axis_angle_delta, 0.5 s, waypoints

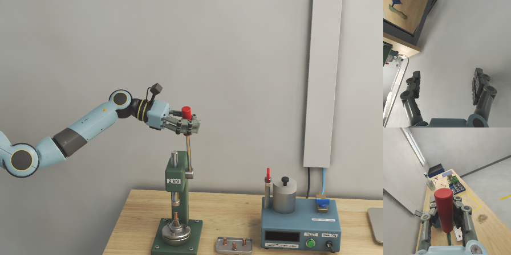R 663 -672 418, 61 -76 -21, -78 -54 -31, 1. L 290 171 160, 81 -21 -54, 11 97 -21, 104. Camera -386 -1980 1084, 57 73 -37, 78 -62 -1

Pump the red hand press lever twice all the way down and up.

right position: -7.8 -6.7 -8.3; rotation: 0.72 -0.69 0.00 38.8; gripper: 0.0
left position: -0.2 0.1 0.0; rotation: -0.21 -0.90 0.38 0.1
